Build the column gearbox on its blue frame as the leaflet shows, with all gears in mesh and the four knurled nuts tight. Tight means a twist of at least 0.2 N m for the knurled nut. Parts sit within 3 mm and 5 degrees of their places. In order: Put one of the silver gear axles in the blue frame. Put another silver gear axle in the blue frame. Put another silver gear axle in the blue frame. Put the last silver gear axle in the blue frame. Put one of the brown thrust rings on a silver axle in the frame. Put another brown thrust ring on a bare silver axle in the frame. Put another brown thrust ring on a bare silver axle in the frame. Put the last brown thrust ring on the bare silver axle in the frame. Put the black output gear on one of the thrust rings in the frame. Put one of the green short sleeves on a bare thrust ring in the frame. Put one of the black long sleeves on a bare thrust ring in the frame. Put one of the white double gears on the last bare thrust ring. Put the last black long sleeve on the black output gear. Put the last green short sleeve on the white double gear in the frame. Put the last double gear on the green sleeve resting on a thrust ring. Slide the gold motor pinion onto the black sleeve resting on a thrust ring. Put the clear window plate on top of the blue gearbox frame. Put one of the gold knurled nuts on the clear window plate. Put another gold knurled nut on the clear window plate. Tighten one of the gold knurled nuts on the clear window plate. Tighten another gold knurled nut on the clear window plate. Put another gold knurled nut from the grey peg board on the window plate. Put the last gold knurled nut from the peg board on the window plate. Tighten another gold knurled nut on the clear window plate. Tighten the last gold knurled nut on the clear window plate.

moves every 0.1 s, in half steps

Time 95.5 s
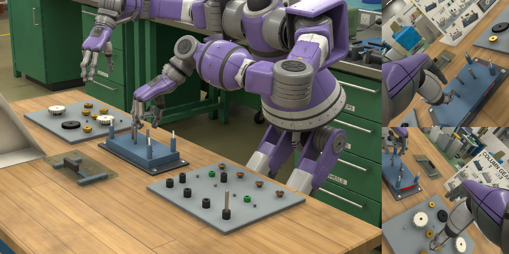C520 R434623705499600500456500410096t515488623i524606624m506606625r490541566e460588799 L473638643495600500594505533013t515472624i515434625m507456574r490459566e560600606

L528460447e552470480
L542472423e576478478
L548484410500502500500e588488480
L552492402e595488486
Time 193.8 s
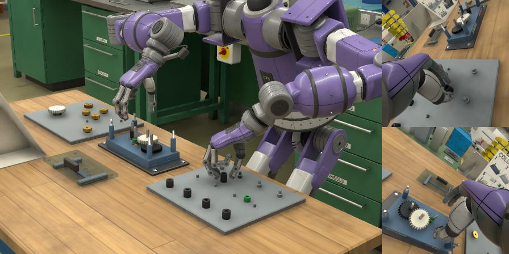C520 R464634653500600499419499442067t515505625i524587626m507588626r490540566e449595735 L522655600497600500600503491020t516471625i523437625m506436625r490460566e619595609

R422494579500490500500e482490615 Lt499496500i500505500m500505500
R420498581502488500500 Lt499496500i500505500m500505500
R420500579502488500500 Lt500496500i500505500m500505500
R424500579500486500500 Lt500499500i500506500m500505500
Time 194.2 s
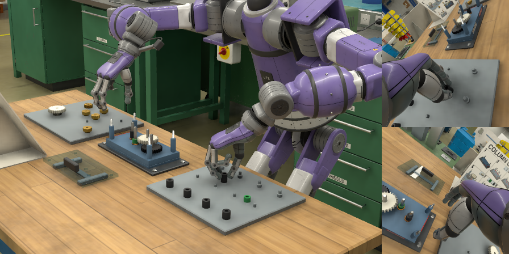C520 R447633670500600500424500435067t515505625i524587626m507588626r490540566e447594760 L522655600497600500600503491011t515467625i524442626m506441625r490460566e619595609

R420498579500484500500 Lt500497499i500502499m500501499
R422500579500484500500e523490596 Lt501492497i499503498m500501498r500500499
R422500577500484500500e526486588 Lt501488496m500502498r500500497
R422502579500482502500 Lt501490497i499503499
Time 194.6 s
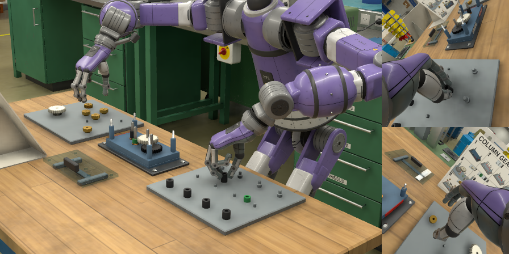C520 R430633688500600499432500426067t515505625i524587626m507588626r490540566e451592781 L522655599497600500600503491009t515466624i524442625m506442625r490460565e619595609

R422500577500482502500 Lt501492498i499505499m500504499r500500497
R418502581500484500500 Li499506498r500500497
R422506579500486500500
R424514577500488500500 Lr500500497
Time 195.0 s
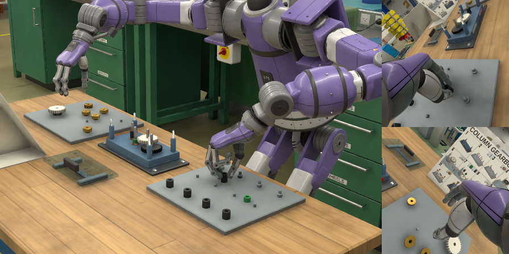C520 R413634705500600499442499419067t515505625i524587626m507588626r490540566e457591793 L522655600497600500600503491009t515466624i524443625m506442625r490460561e619595609

R426526575500490500500
R437542563500492502500 Li499504499r500499497
R451558548500492502500
R471556529
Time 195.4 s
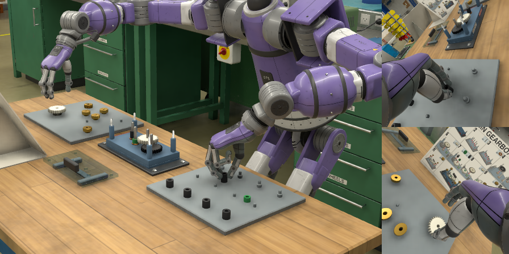C520 R399642718500600499448499415067t515505625i524587626m507588626r490540566e459593796 L522655600497600500600503491009t515466624i524443626m506442625r490459558e619595609

R489542511500498502500 Lr500499498
R498524502500498502500 L500500500
hold
R500502500 Li499505498r500499499
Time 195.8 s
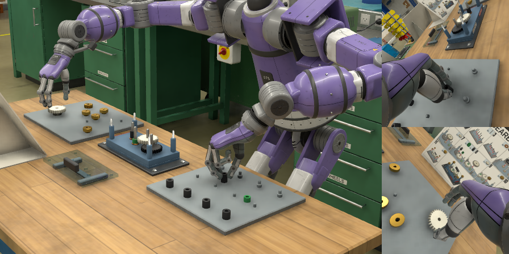C520 R398648720499600499449498414067t515505625i524587626m507588626r490540566e459594796 L522655600497600500600503491009t515466624i524443626m506442625r490458556e619595609

hold
hold
L500492500
L500482500
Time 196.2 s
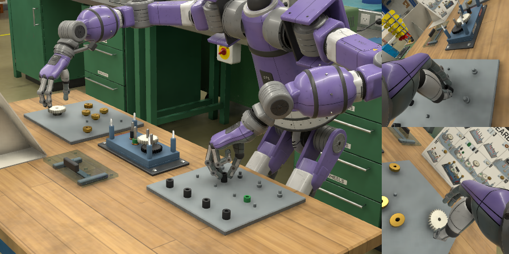C520 R398648720499600499449499414067t515505625i524587626m507588626r490540566e459594796 L522654600497600500600503491009t515466624i524443625m506442625r490457555e619595609

L498466500
L496448502500498500500
L487430511500490500500
L476418521500482500500
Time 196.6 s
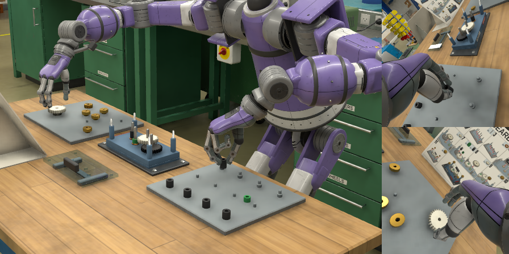C520 R398648720499600499449499414067t515505625i524587626m507588626r490540566e459594796 L521646600497600500600503492009t515466624i524443625m506442625r490457555e619593609

L458424535500476500500
L439438549500470500500
L426458558500464500500e423506472
L418474563500462500500
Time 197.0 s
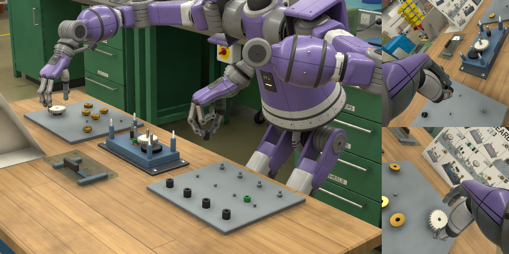C520 R398648720499600499449499414067t515505625i524587626m507588626r490540566e459594796 L509630610497600499599503515009t515466624i524443625m506442625r490457555e608593604

L415488568500462500500
L413498570500462502500
L415502568500462502500e365510497
Re500496502 L415506568500462500500
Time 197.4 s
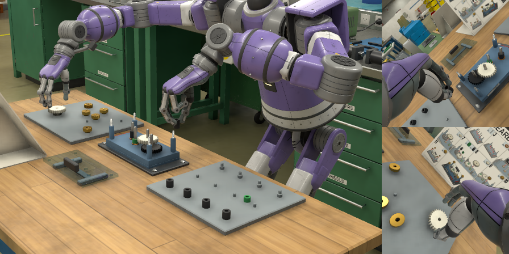C520 R398648720499600499449499414067t515505625i524587626m507588626r490540566e459594796 L491629624497600498591503542009t515466624i524443625m506442625r490457555e581596601

L426510558500466500500
L439514549500472500500
L459518533500478502500
L480520518500486502500
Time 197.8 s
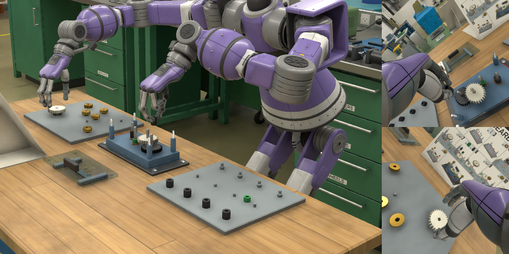C520 R398648720499600499449498414067t515505625i524587626m507588626r490540566e459594796 L478631634498600498580503559009t515466624i524443625m506442625r490457555e558598606

L493514507500494500500
hold
hold
hold
L500504500
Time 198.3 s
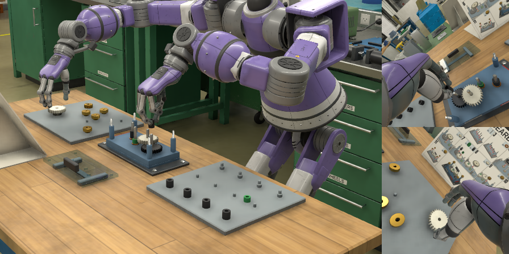C520 R398648720499600499449498414067t515505625i524587626m507588626r490540566e459594796 L476633635497600498578504563009t515466624i524443625m506442625r490457555e556599607

L500508500
L500516500
L500522500
L500526500
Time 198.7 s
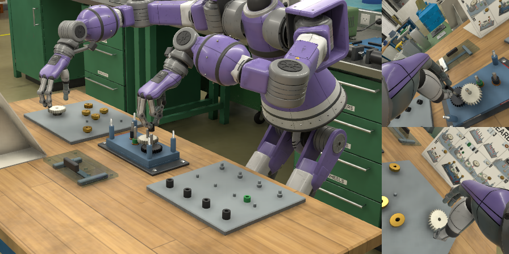C520 R398648720499600499449499414067t515505625i524587626m507588626r490540566e459594796 L476636635497600498578503563009t515466624i524443625m506442625r490457555e557601607

L500528500
L500528500
L500528500
L500524500
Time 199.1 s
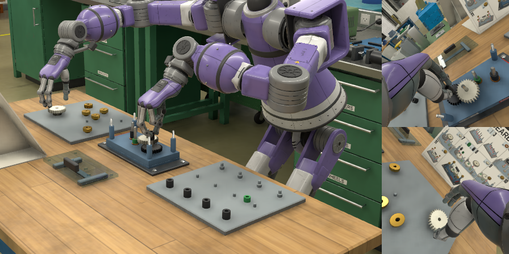C520 R398648720499600499449499414067t515505625i524587626m507588626r490540566e459594796 L476643635497600498578504563009t515466624i524443625m506442625r490457555e558604607

L502524500
L500518498
L500512498
hold
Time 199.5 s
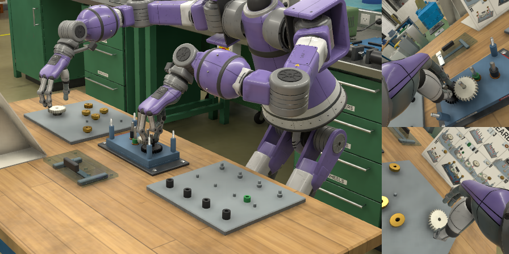C520 R398648720499600499449499414067t515505625i524587626m507588626r490540566e459594796 L476646635497600498578503563009t515466624i524443625m506442625r490457555e558607608

hold
hold
Lt501496499i500502499m500502499
L500498500t500501500i500501500m500501500
Li500499500m500499500
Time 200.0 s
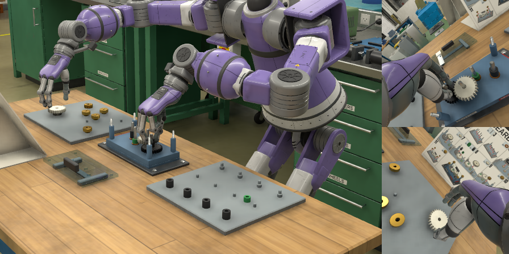C520 R398648720499600499449499414067t515505625i524587626m507588626r490540566e459594796 L476647635497600498578503563009t515466624i524443625m506442625r490457555e558607608

L500498500t500501500i500498500m500498500
Lt500502500i500497500m500497500
L500498500t500503500i500497500m500497500
Lt500508500i500491500m500491500r500501504
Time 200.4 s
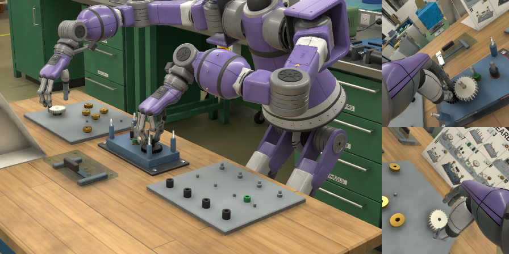C520 R398648720499600499449499414067t515505625i524587626m507588626r490540566e459594796 L476646635497600498578503563014t515468624i524440625m506440625r490457555e558606608

Li500491500m500491500r500503506
Lr500503507
Lr500501506
Lr500500505
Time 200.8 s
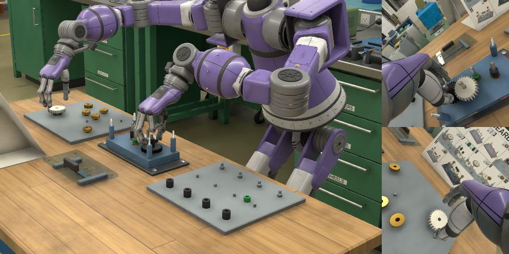C520 R398648720499600499449499414067t515505625i524587626m507588626r490540566e459594796 L476646635497600498578503563030t515475624i524431625m506431625r490460563e558606608

L500494502e498490498
L500482502
L500468500
L500456498
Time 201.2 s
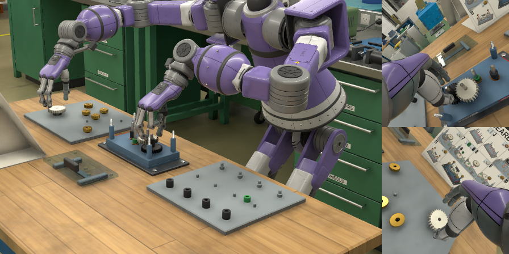C520 R398648720499600499449499414067t515505625i524587626m507588626r490540566e459594796 L476642635497600498578504563031t515476624i524431625m506430625r490460566e558604607

L505454493
L513464487
L529476469500502500500
L547486451500504500500e568484478
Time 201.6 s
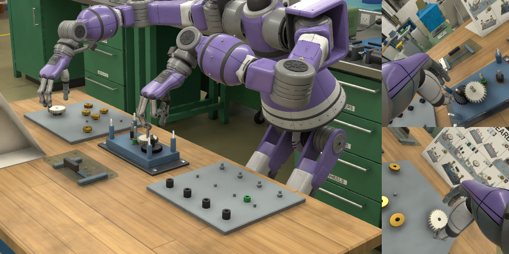C520 R398648720499600499449498414067t515505625i524587626m507588626r490540566e459594796 L480635632497600498578504562031t515476624i524431625m506430625r490460566e561600605

L561490435500506500500
L570494426500508500500
L572498424500510500500
L570498424500510500500
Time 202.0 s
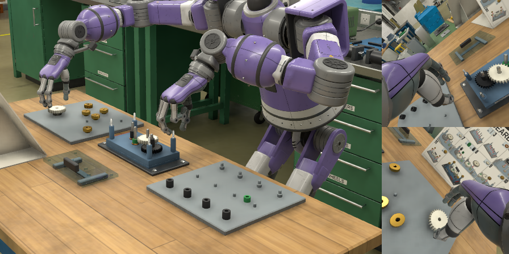C520 R398648720499600499449498414067t515505625i524587626m507588626r490540566e459593796 L492633619497600498581504559031t515476624i524431625m506430625r490460566e584598601

L572500422500512500500
L572502422500514500500
L574500419500516500500
L572500424502516498500
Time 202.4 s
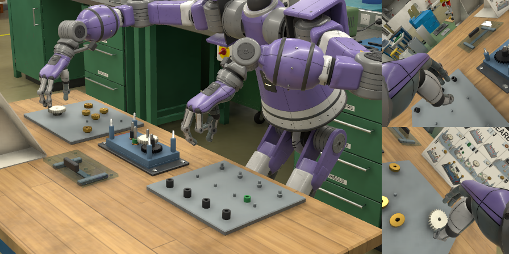C520 R398648720499600499449498414067t515505625i524587626m507588626r490540566e459593796 L510633600497600498587504549031t515476624i524431625m506430625r490460566e607594604

L570502424500514500500
L570508424500514500500
L570520424500512500500
L566536426500512500500
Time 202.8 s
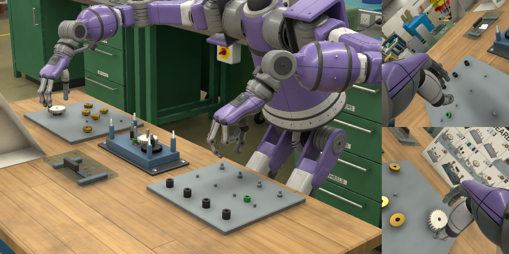C520 R398648720499600499449498414067t515505625i524587626m507588626r490540566e459593796 L523634586497600499591503540031t515476624i524431625m506430625r490460566e621590610

L556552440500510500500
L540564457500506500500
L522560478500504498500
L509546491
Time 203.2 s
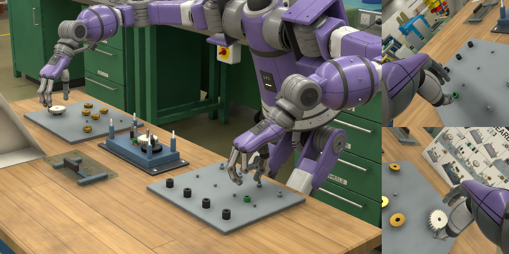C520 R398648720499600499449498414067t515505625i524587626m507588626r490540566e459593796 L533646574497600499594503535031t515476624i524431625m506430625r490460566e625590612

L502526498498502500500
L500510500
hold
hold
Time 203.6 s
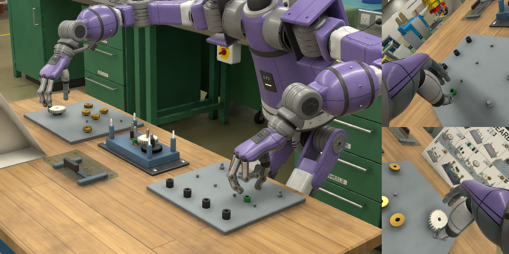C520 R398648720499600499449498414067t515505625i524587626m507588626r490540566e459593796 L534651574497600498594503533031t515476624i524431625m506430625r490460566e625591612

L500506500
L500512500502502500500
L500522500
L500528500t500497500i500503500m500503500
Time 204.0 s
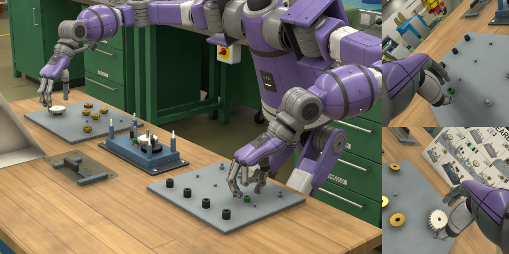C520 R398648720499600499449499414067t515505625i524587626m507588626r490540566e459593796 L534654574497600499595503533031t515476624i524431625m506430625r490460566e624592611

L500524500t500495500i500505500m500505500
L500516500t500495500i500505500m500505500
L500508500t500495500i500505500m500505500
Lt500496500i500505500m500505500
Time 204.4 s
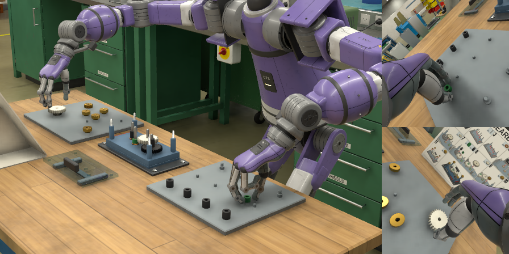C520 R398648720499600499449498414067t515505625i524587626m507588626r490540566e459593796 L534657574497600499594503533019t515470624i524437626m506436625r490460566e624592611

Lt500496500i500505500m500505500
Lt500495500i499506500m500505500
Lt500495500i499506500m500505500
Lt500495500i500506500m500505500
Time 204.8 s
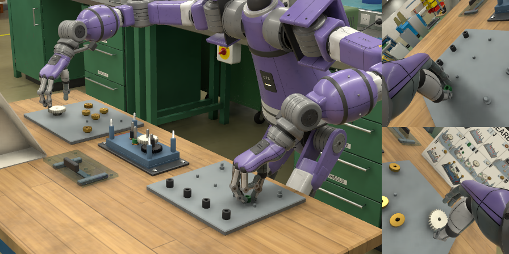C520 R398648720499600499449498414067t515505625i524587626m507588626r490540566e459593796 L534657574497600499594503533011t515467625i524442626m506441626r490460566e624592611

Lt500498499i500502499m500501499
Lt501493497i499503498m500502498r500500499
Lt501489497i499504498m500503498r500500497
L500502500498498500500
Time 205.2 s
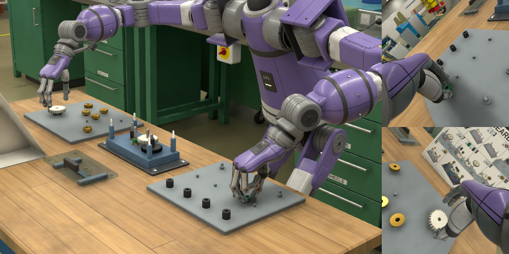C520 R398648720499600499449499414067t515505625i524587626m507588626r490540566e459593796 L534657574497600499594503533009t515466624i524442626m507442625r490460564e624592611

Lt501491498r500500497
Lr500500497
Li498506498
Lr500500497
hold
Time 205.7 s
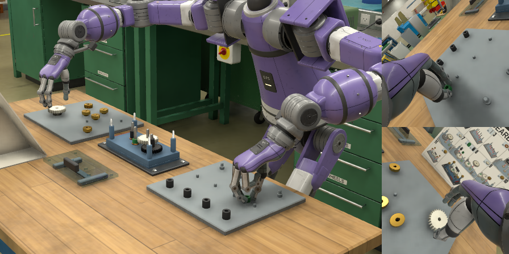C520 R398648720499600499449498414067t515505625i524587626m507588626r490540566e459593796 L534657574497600499594503533008t515465624i524442626m507442625r490460560e624592611

L500500500r500499497
L500492500
L500480500
L498458502t502492497r500499498
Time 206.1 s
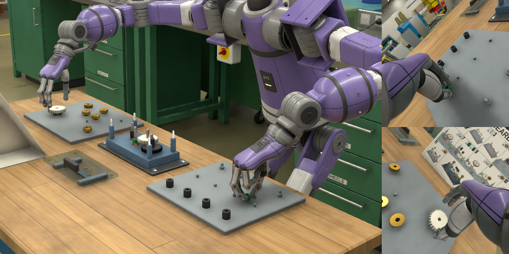C520 R398648720499600499449499414067t515505625i524587626m507588626r490540566e459593796 L534655574497600499594503533008t515465624i524442626m507442625r490459557e624592611

L495438507
L484422518500498500500
L473418531r500498499
L459430549502496498500
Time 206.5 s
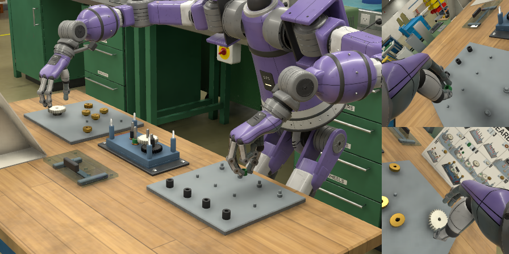C520 R398648720499600499449499414067t515505625i524587626m507588626r490540566e459593796 L531640578497600498594503534008t515466624i524442626m507442625r490458556e625590611

L446446562502494498500e470500481
L436464573500494500500e459502478
L430478580500494500500
L429492584502492500500
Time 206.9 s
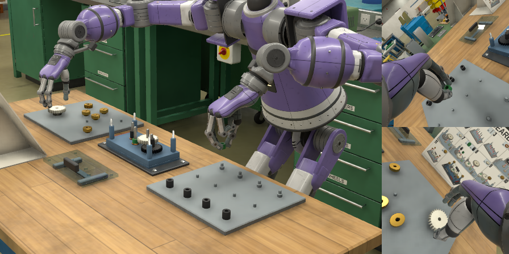C520 R398648720499600499449499414067t515505625i524587626m507588626r490540566e459594796 L518631593498600499592502539008t515466624i524442626m507442625r490456555e616591607

L429496582500490500500
L431500582500490500500
L429500584500490500500
L429500582500490500500e396512485
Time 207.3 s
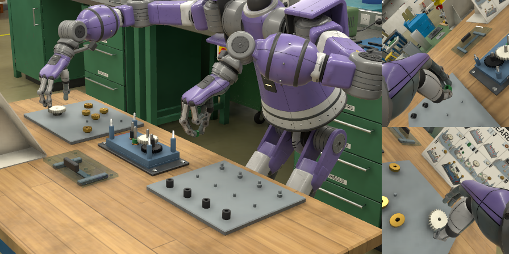C520 R398648720499600499449499414067t515505625i524587626m507588626r490540566e459594796 L503631610498600498589503546008t515465624i524442626m507442625r490456555e598595602

L429502582500490500500e390508492
L431500582500490500500e387508500
L431502582502492500500e384510511
L431504582500492500500e385510519
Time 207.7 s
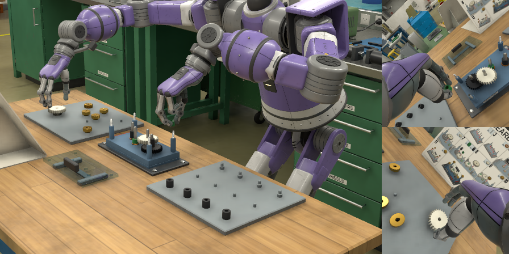C520 R398648720499600499449499414067t515505625i524587626m507588626r490540566e459593796 L488631628498600499585502552008t515465624i524442626m507443625r490456555e573597602

L432508578500494500500e390510528
L443512567500496500500e411508530
L456516553500496502500
L472518535
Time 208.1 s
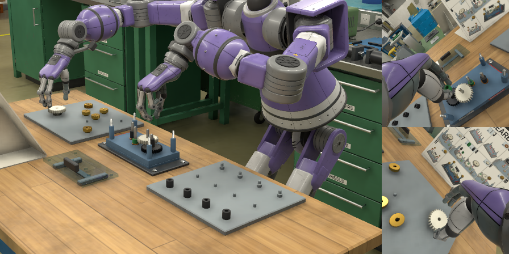C520 R398648720499600499449499414067t515505625i524587626m507588626r490540566e459593796 L475633642498600499583502555008t515465624i524442626m507443625r490456555e554599608

L486518518
L496512504500500500500
L500504500
hold
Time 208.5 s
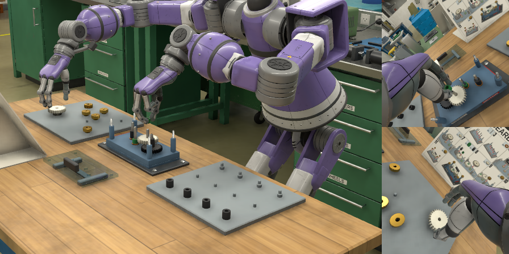C520 R398648720499600499449499414067t515505625i524587626m507588626r490540566e459593796 L473636645498600499583503556008t515465624i524442626m507443625r490456555e551600609

L500500500t500493498
hold
L500504500
L500510498
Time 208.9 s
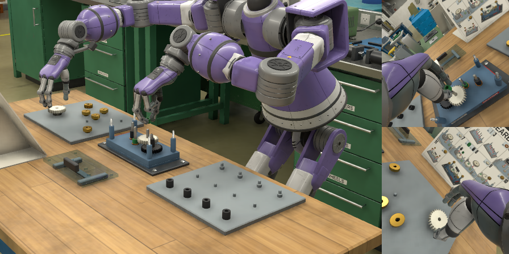C520 R398648720499600499449499414067t515505625i524587626m507588626r490540566e459593796 L473636645498600499583503556008t515466624i524443626m507443625r490456555e551601609

L500518498
L502522500
L502526500
L500526500
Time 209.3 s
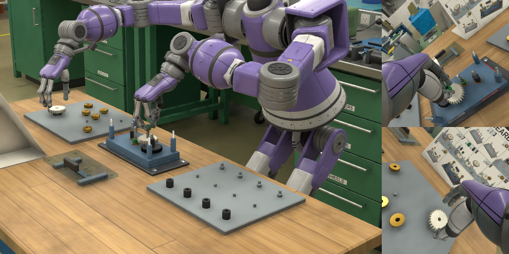C520 R398648720499600499449499414067t515505625i524587626m507588626r490540566e459593796 L474641644498600499583503556008t515466624i524443626m507443625r490456555e552603610

L498526500
L498524500
L500520500
L500512500500500502500
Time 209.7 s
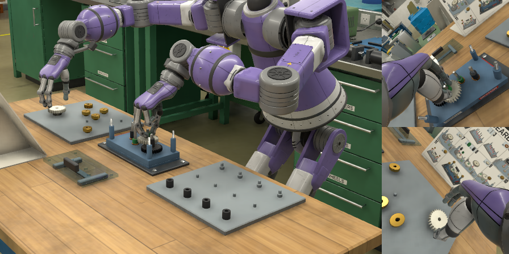C520 R398648720499600499449499414067t515505625i524587626m507588626r490540566e459594796 L473646644498600499583503556008t514466624i524443626m507443625r490456555e553606610

hold
L500502500
hold
hold
